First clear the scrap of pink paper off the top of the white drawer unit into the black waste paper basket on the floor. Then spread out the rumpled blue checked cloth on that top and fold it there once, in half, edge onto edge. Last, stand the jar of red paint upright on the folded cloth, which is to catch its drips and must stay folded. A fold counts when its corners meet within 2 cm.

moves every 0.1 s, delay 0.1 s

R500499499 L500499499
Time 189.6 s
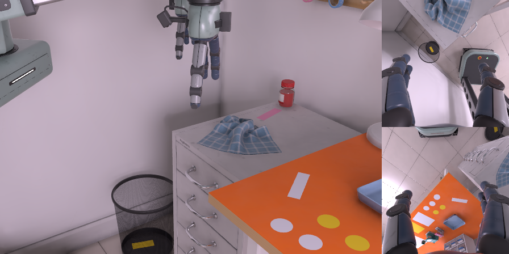C526 R507568445500600500520500598126t500425646i512574647m488574647e483512439 L497582559500600500480500402126t500575645i512426647m488426647e475523546

R500501500 L500500499
R500505500e500506500 L500505499e500506500
R500511500e500512500 L500511500e500512500
R500518499e500519500 L500518500e500519500
R500525499e500525500 L500524500e500525500
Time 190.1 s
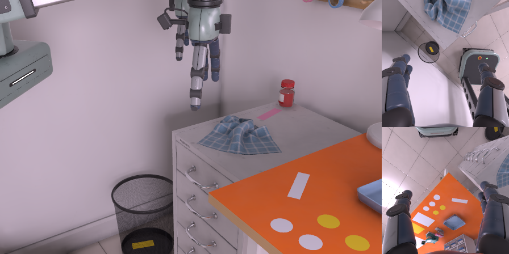C526 R507570445500600500520500598126t500425646i512574647m488574647e483513439 L497583559500600500480500402126t500575645i512426647m488426647e475525546

R500531499e500531500 L500531499e500531500
R500534499e500534500 L500534499e499534500
R500534499e500534500 L500534499e499534500
R499532499e500532500 L500531500e500532500
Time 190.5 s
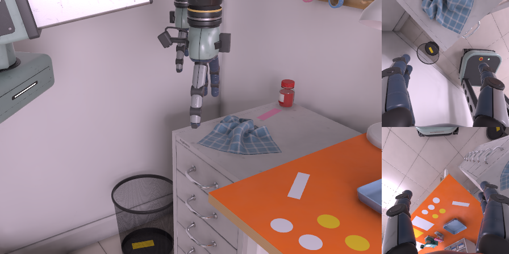C526 R507580445500600500519500598126t500425646i512574647m488574647e483525439 L497594559500600500480500402126t500575645i512426647m488426647e475536546

R499527500e500528500 L499526500e499527500
R500526500e500527500 L499525500e499526500
R500526500e500527500 L499526499e500528500
R500528499e500529500 L500528499e500529500
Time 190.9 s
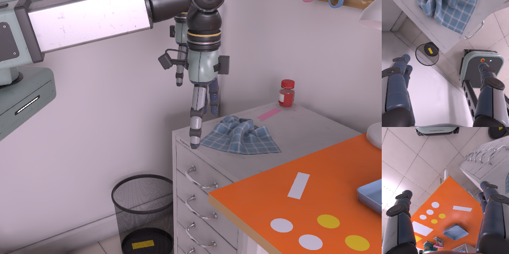C526 R507589445500600500520500598126t500425646i512574647m488574647e483534439 L497603559500600500480500402126t500575645i512426647m488426647e475545546

R500528499e500529500 L500529499e500530500
R500529499e500529500 L500529499e500530500
R500527499e500528500 L500527500e500528500
R500528500e500528500 L500527500e500528500
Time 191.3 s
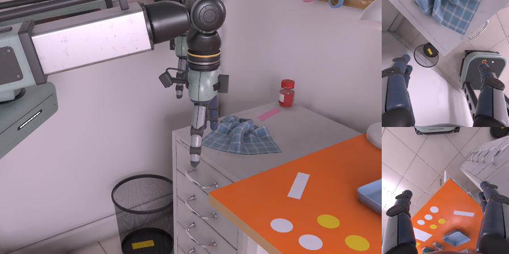C526 R507597445500600500519500598126t500425646i512574647m488574647e483541439 L497611559500600500480500402126t500575645i512426647m488426647e475552546

R500525500e500526500 L500525500e500526500
R500525500e500526500 L500525499e500526500
R499526500e500527500 L500526499e500527500
R499525499e499526500 L500525499e500526500
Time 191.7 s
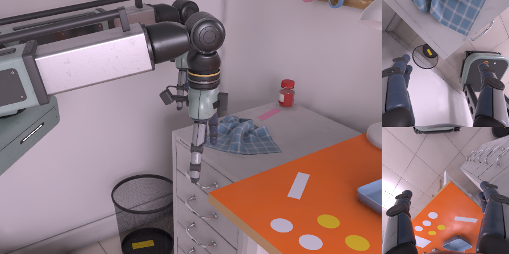C526 R507606445500600500520500598126t500425646i512574647m488574647e483549439 L497620559500600500480500402126t500575645i512426647m488426647e475561546

R500525499e500526500 L500524500e500526500
R500522499e500524500 L500522500e500524500
R500517499e500519500 L500517500e500519500
R500511500
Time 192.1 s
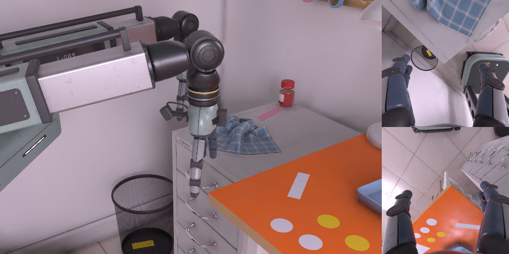C526 R507614445500600500519500598126t500425646i512574647m488574647e483557439 L497628559500600500480500402126t500575645i512426647m488426647e475569546

R500505500 L500504499
hold
hold
hold
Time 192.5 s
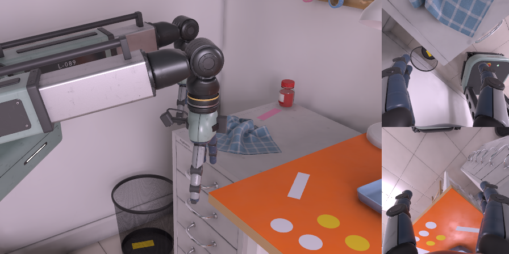C526 R507617445500600500520500598126t500425646i512574647m488574647e483560439 L497630559500600500480500402126t500575645i512426647m488426647e475572546

hold
L503499501501501499500t500492500i500509500m500509500
L507498503502502499500t500488500i500512500m500512500
L515496507503504498500t500489500i500511500m500511500
L523494511504506496500t500491500i500511500m500511500
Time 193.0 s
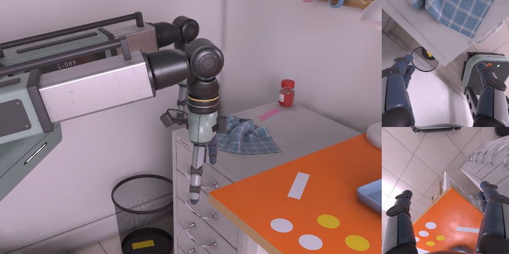C526 R507617445500600500519500598126t500425646i512574647m488574647e483560439 L498630559500600500480501402117t500568646i512434647m488434647e476572546

L532492515506508495500t500493500i500511500m500511500
L540490519508510494500t500494500i500511500m500511500
L549488522510512493500t500494500i500511500m500511500
L554487525511514492500t500494500i500511500m500511500
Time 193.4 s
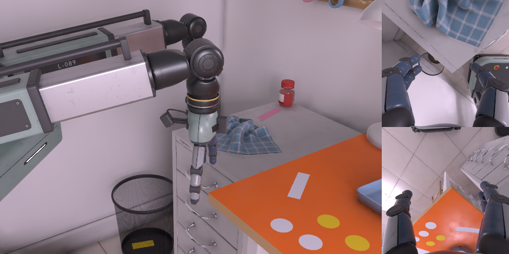C526 R507617445500600500520500598126t500425646i512574647m488574647e483560439 L506628563505600506472507404094t500558646i512447647m488447647e482570548

L558486527512515492500t500493500i500511500m500511500
L559486528513515492500t500492500i500511500m500511500
L559487527514515492500t500491500i500512500m500512500
L559489527514514493500t500491500i500512500m500512500
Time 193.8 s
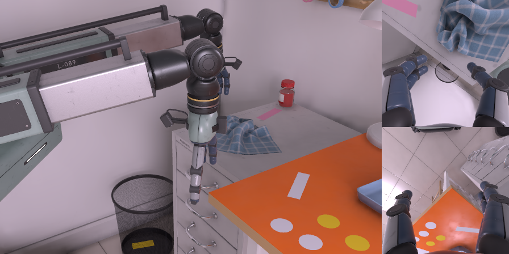C526 R507617445500600500520500598126t500425646i512574647m488574647e483560439 L524624572515598516459521411074t500551646i512459647m488459647e493568551

L559494527514514494500t500491500i500505500m500505500
L558498527514513494500t500491500i500506500m500506500
L555503526513512495500t500489500
L550506523511510495500t500496500i500501500m500501500
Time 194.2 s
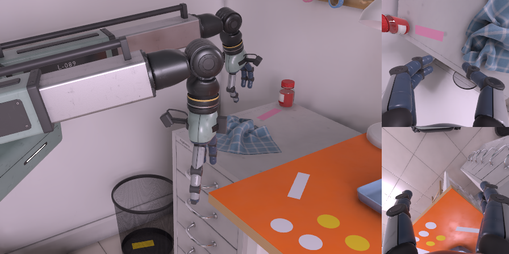C526 R507617445500600500520500598126t500425646i512574647m488574647e483560439 L543622581524593527448536422054t500540646i512469647m488469647e506568554

L543509520509508496500t500494499i500507499m500507499
L535510516508507497500t500495500i500501500m500501500
L526508512506505498500t500492499i500506499m500506499
L517506508t500497500i500498500m500498500
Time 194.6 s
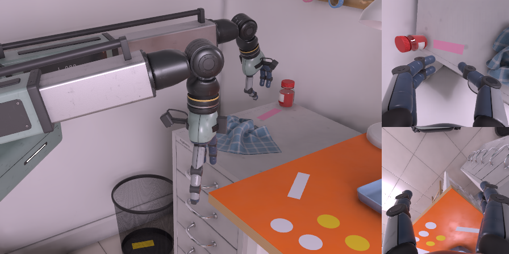C526 R507617445500600500520500598126t500425646i512574647m488574647e483560439 L558625588531589534443546432041t500532646i512474647m488474647e516572557

L510503504502502499500
hold
hold
hold
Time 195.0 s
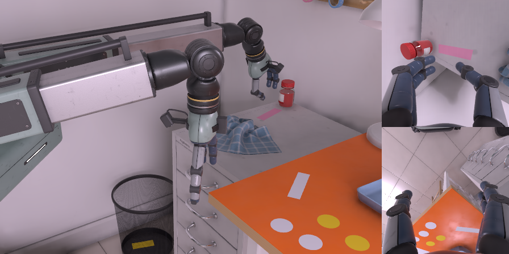C526 R507617445500600500520500598126t500425646i512574647m488574647e483560439 L562626590533587536441549436039t500529646i512473647m488473647e520574558

hold
hold
hold
L499498499
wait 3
L500502500
L501507500501500499500
L501515499
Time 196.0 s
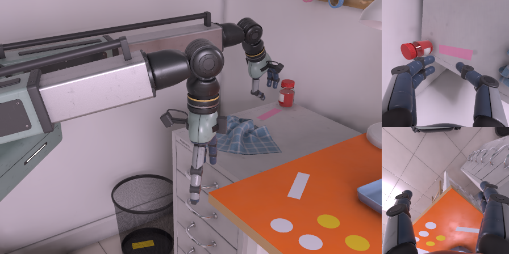C526 R507617445500600500519500598126t500425646i512574647m488574647e483560439 L563627590533587536441549436040t500529646i512472647m488472647e520575558

L502522499
L502527498501500499500
L502529499
L501525499
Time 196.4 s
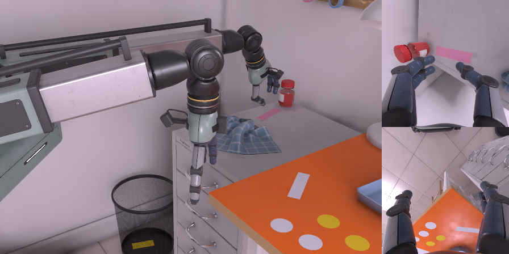C526 R507617445500600500520500598126t500425646i512574647m488574647e483560439 L563632590534587537442550436040t500529646i512472647m488472647e520580557

L501519499
L500512499
L500507499
hold
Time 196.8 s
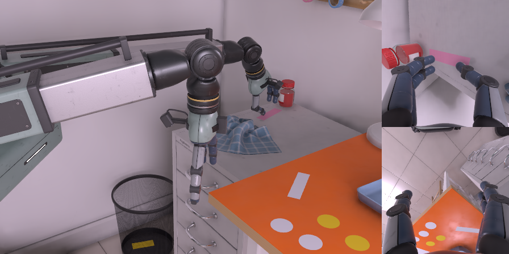C526 R507617445500600500520500598126t500425646i512574647m488574647e483560439 L564640590534586537442551436040t500529646i512472647m488472647e520586557

hold
hold
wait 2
L500500500
L500502500
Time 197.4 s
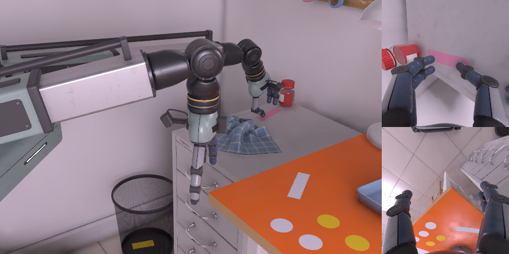C526 R507617445500600500520500598126t500425646i512574647m488574647e483560439 L564641590534586537442551436040t500529646i512472647m488472647e520587557

L500503500
L499504500
L497504499
L494505499499501502500
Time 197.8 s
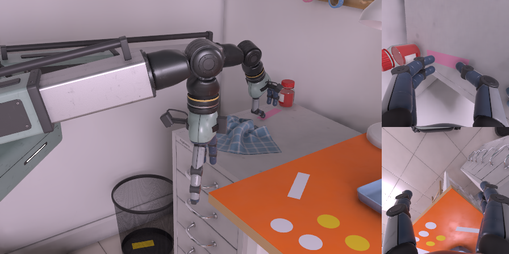C526 R507617445500600500520500598126t500425646i512574647m488574647e483560439 L564642590534586537442551436039t500528645i512472647m488472647e520588557

L489505498497502504500
L484504497495502506500t500504501
L479503496494503508500
L476503494493503509500t500507502
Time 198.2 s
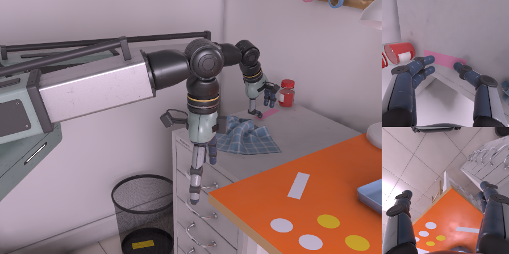C526 R507617445500600500520500598126t500425646i512574647m488574647e483560439 L559643589531589533438545436035t500524644i512472647m488472647e518588558

L473503494492504510500t500508502
L472503494491504511500t500509502
L471503494490504511500t500510502
L471504494490504511500t500511502
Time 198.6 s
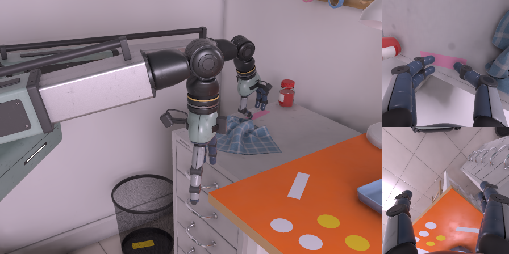C526 R507617445500600500520500598126t500425646i512574647m488574647e483560439 L552643588523594525432534435036t500525644i512472647m488472647e516586560

L471504494490504510500t500511502
L471504494491504510500t500511502
L471504494491504510500t500511502
L472504494491505510500
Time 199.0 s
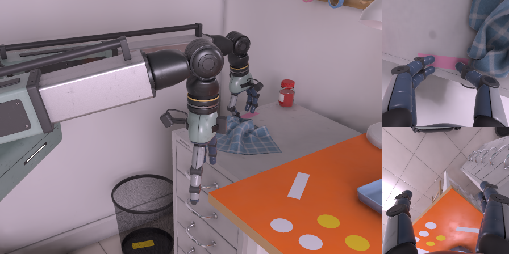C526 R507617445500600500520500598126t500425646i512574647m488574647e483560439 L542644585512598513426518435040t500529645i512472647m488472647e512584565

L474503494491505509500t500509502
L476503495492504508500
L481502496493503506500
L486502497495502505500t500504501
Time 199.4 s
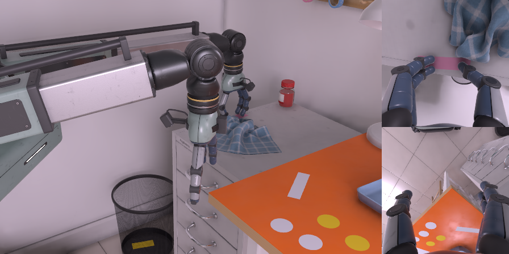C526 R507617445500600500520500598126t500425646i512574647m488574647e483560439 L535645584505600505422507437045t500534646i512472647m488472647e511583568

Lt500502501
Lt500500501
L498502499t500498500
Lt500498500
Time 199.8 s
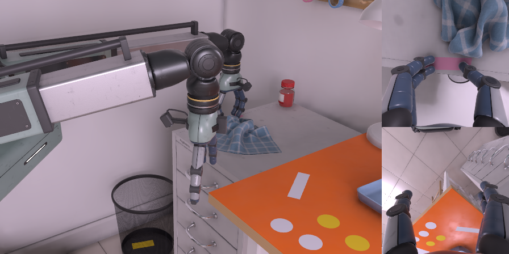C526 R507617445500600500520500598126t500425646i512574647m488574647e483560439 L532645583501600501422502438045t500534647i512472647m488472647e510584570

Lt500497499
Lt500497499
Lt500496499
Lt500496500
Lt500496500
Lt500496500
Lt500493500i500505500m500505500
Lt500494500
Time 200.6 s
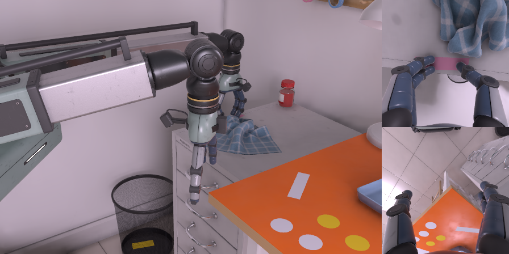C526 R507617445500600500519500598126t500425646i512574647m488574647e483560439 L532645583501600501422501438040t500529646i512472647m488472647e510584570

L501502500500500500500t500494500i500505500m500505500
Lt500494500i500505500m500505500
Li500505500m500505500
L501502499t500495500i500505500m500505500
